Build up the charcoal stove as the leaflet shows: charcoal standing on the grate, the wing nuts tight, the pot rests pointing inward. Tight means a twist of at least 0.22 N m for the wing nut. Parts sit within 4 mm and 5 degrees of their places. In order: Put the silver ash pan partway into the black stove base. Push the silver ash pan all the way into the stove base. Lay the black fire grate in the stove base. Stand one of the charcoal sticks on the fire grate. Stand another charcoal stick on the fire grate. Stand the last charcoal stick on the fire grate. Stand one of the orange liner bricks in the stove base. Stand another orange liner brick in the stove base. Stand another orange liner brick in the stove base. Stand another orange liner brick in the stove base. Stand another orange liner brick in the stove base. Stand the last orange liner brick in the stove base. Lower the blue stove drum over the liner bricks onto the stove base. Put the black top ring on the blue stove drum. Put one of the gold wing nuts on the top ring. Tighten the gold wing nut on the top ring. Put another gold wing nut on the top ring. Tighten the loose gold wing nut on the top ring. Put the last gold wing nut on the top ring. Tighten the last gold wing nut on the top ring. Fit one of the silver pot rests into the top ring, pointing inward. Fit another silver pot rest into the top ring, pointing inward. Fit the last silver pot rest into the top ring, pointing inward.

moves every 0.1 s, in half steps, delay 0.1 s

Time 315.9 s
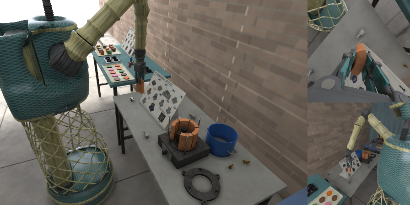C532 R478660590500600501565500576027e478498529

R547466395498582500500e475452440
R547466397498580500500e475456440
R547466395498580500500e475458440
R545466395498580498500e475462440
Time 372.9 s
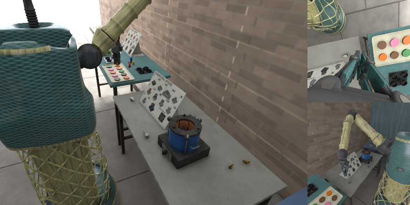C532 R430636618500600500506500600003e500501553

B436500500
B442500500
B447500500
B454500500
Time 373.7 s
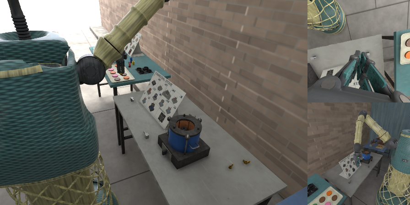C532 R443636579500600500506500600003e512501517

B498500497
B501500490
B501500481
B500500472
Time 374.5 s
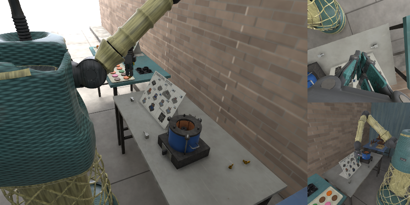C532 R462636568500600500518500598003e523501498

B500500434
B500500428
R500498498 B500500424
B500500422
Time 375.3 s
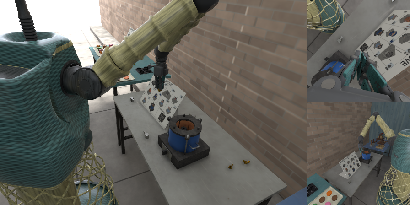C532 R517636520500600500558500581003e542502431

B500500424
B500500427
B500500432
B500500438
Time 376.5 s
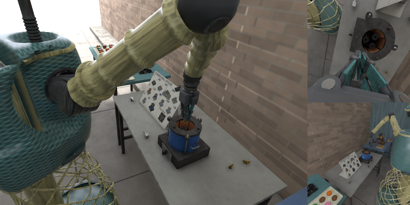C532 R546636447500600500589500545003e527501356

hold
hold
R498500500500498500500
R498502498500486500500
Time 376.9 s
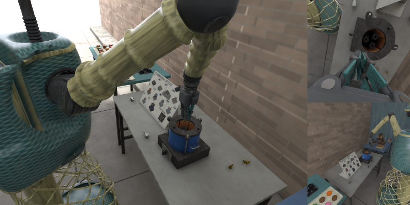C532 R546636447500600500589500545003e527501356

R498504494500472500500
R498508488500458500500e508528470
R498510484500444500500e511536462
R498514480500430500500e513540458
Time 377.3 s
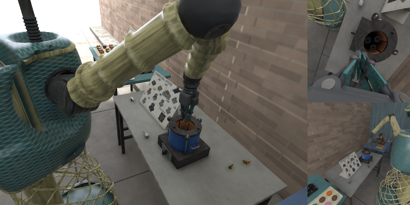C532 R546637445500600500579500562003e528505353

R498516480500422500500e511540458
R498516480500418498500e500516480
R498516478500418498500e490484506
R496516478498418500500e486464522
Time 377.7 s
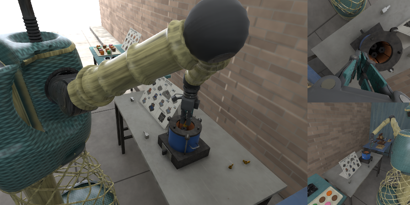C532 R546641440500600501525499597003e529510346

R496516478498418500500e486466524
R498516476500418500500e486474518
R498514476500418500500e488480512
R496512480500424500500e492486508
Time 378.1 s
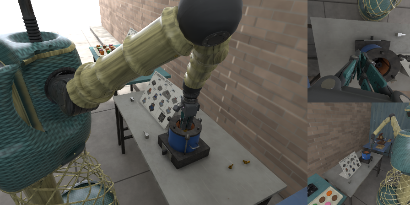C532 R545645435500600500464500593003e526504350

R496512484500432500500e496488510
R498512486500444500500e494478526
R500514488500456500500e498484524
R500514494500470500500e504500508
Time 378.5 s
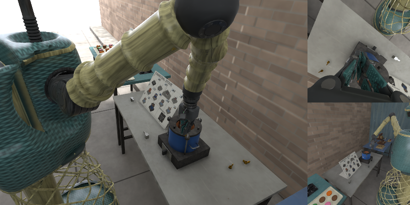C532 R545648431500600500428500569003e525502352

R500512496500482500500e508510496
Re504508496
R498502500500498500500
hold
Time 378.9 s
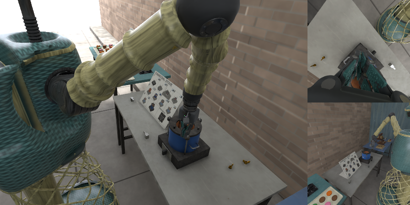C532 R545651430500600500418500557003e526503353

hold
R500498500
hold
hold
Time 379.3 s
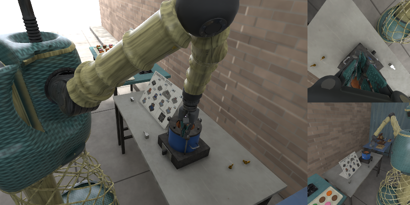C532 R545651430500600500418500557003e526503353

hold
R508500516500488498500
R520502532500476498500
R525504540500472500500
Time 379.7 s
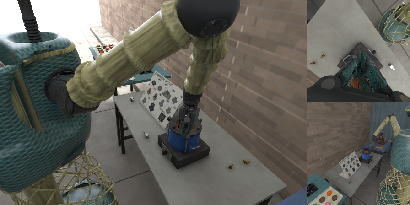C532 R547651434501600500413500549003e529504355

R525506538500474500500e530528510
R516512524500484498500e524524510
R506518510e516514510
R500516504e510508508
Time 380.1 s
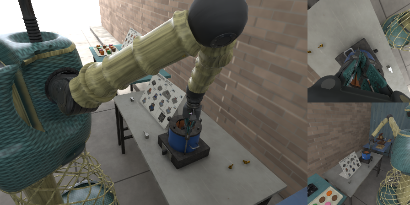C532 R551653439501600500407501538003e533508357

R498514500e508506506
R498518502502500500500e510508508
R500516502
R500506504
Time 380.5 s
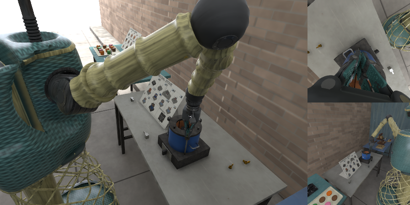C532 R551656439500600500407501538003e535510359

hold
R500506504
hold
R500506504502508500500
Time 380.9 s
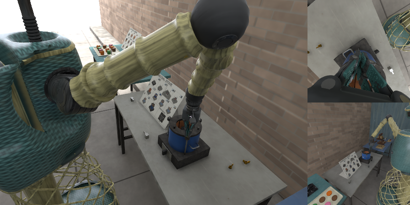C532 R551656439501600500407501538003e535510359

R500506504502544500500
R500506504502586500500e493474540
R500506504500604500500
R500506502502610500500e487462560
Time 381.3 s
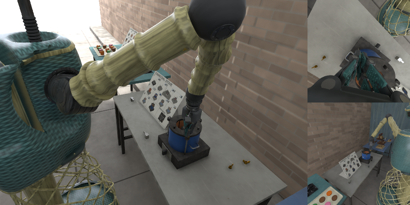C532 R551656439500600500432500573003e534507363

R500506502502610498500e485460568
R500506502500612498500
R500506502500616500500
R500508502500618500500
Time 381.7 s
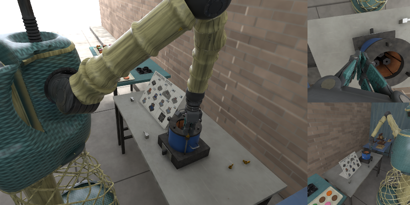C532 R551656439500600500508500600003e531498376

R500508500498620500500
R500508500498620500500
R500508500500620500500
R500508500500620500500
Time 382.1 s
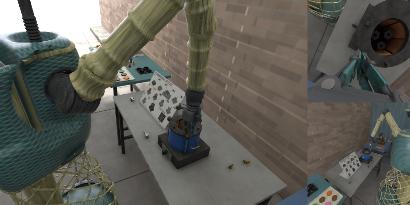C532 R551656439500600500583499556003e525489396

R500508500500620500500
R500508500500620500500
R500508500500620500500
R498508500500620500500
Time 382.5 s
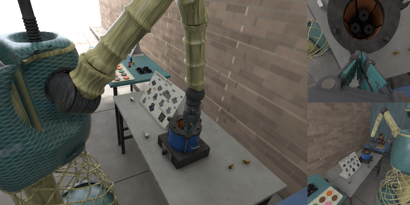C532 R551656439501600500596499471003e520485413

R498508500500620500500
R498508500500618500500
R498508500500620500500
R498508500500620500500
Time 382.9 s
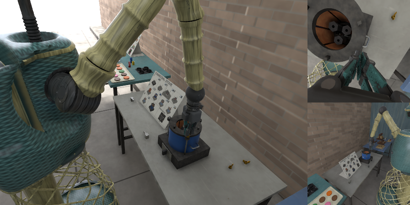C532 R551656439501600500527500404003e515484428

R498508502500622500500
R498508502500620500500
R498508502500618500500
R498508504500618500500
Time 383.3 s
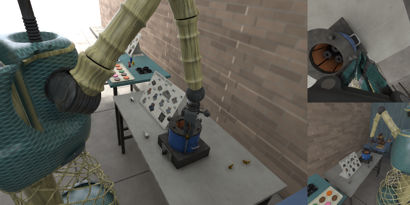C532 R551656439500600500450500413003e512485436

R498508504500620500500
R498508504502620500500
R498506504502592500500
R498506504500544500500
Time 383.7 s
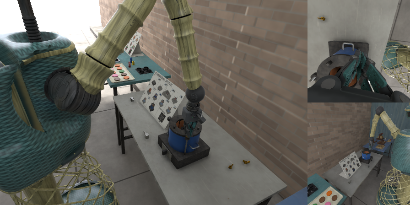C532 R551656439501600500401501487003e506488452

hold
hold
R500504504500452500540
R500502504500402500540
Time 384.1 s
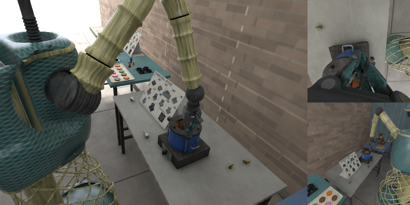C532 R551657439501600499402501478009e507487451

R500500500500384500539
R498498498500382500500
R498498500500382500500
R500500502498384500500
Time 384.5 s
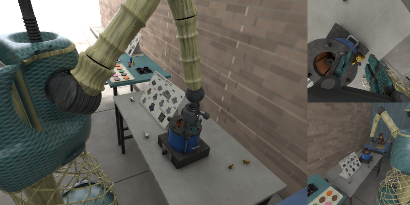C532 R551657439501600500456501410048e512485436

R500500500498384500500
R498500500500384500500
R498500500500384500500
R500498500498384500500
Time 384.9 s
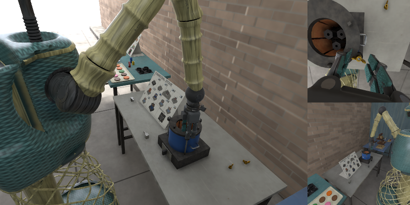C532 R551657439501600500543500410048e516485426

R500498502498384500500
R500500502500384500500
R498500500500384500500
R500500498498384500500
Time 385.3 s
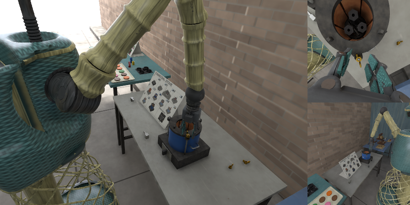C532 R551657439501600500594500466048e519485418

R500500500498384500500e523514430
R498500502500384500500
R500500500500384500500
R500500500500382500500
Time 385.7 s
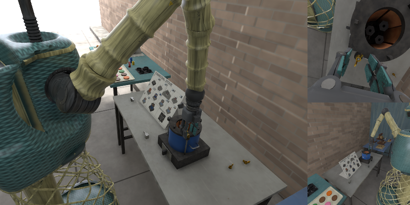C532 R551657439500600500579500562048e525489398

R500500500500384500500
R498500500500384500500
R498500500500386500500
R498500500498388500500
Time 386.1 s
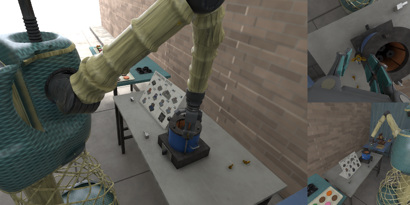C532 R551657439500600500513500599048e530496382

R500500500498392498500
R498500502500394500500e517544436
R498500502500394500500
R500500500500392500500e513542446
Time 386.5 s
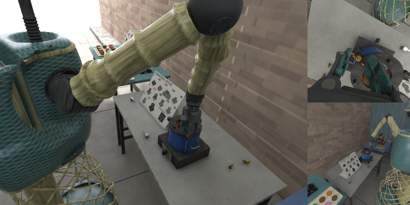C532 R551657439500600500436500577048e534505367

R498500500500416500461
R498500502500462500500
hold
hold
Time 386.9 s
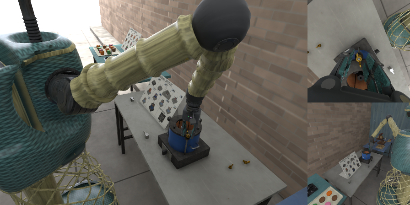C532 R551657439501600500407501538013e536511359

hold
R500498500500500500500
R500498500500524500500e498494506
R498498502500568500500
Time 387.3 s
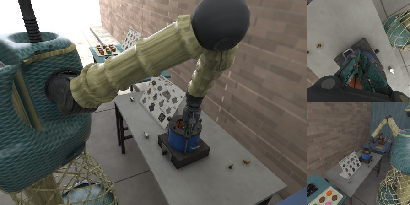C532 R551657439501600500408500540009e536511359

R498498502500598500500e489466544
R498498502500606500500
R498500500500608500500e487460558
R498500500500610500500
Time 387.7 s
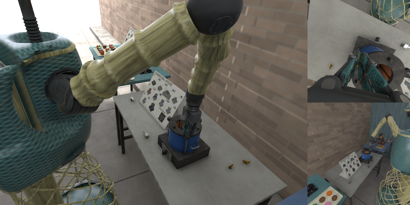C532 R551657439500600500457500590009e534504367

R498500502500612500500
R498498504500614500500e477458582
R500498502500616500500
R500498498500618500500
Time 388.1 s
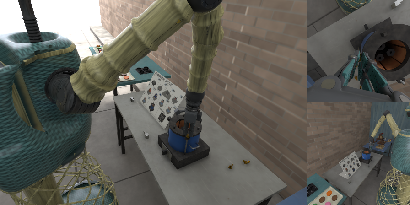C532 R551657439500600500550500586009e528493388

R500498500502618498500
R500500500500618498500
R500500500500618500500
R500500500500618500500
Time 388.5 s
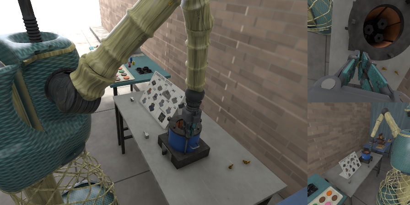C532 R551657439501600500597499525009e523488404

R500500500500618500500
R498498500500616500500
R498498500500616500500
R498500500500616500500
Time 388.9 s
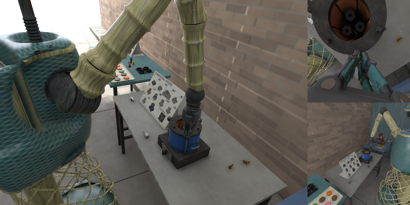C532 R551657439501600500580500440009e519485418

R498500500500618500500
R498500500500618500500
R498500502502618500500
R500498502502616500500
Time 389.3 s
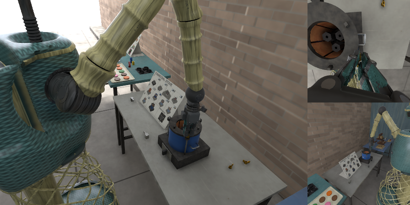C532 R551657439500600500503500400009e515485429

R500500500500616500500
R500500500500616500500
R498498502500616500500e483506550
R498500500500618500500
